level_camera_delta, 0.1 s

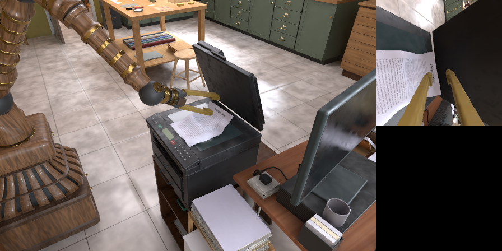R 86 626 1023, 74 47 48, 39 -88 25, 50. Camera 1585, -2 59 81, 100 3 0

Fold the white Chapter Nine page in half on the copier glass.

R476477488497502505536
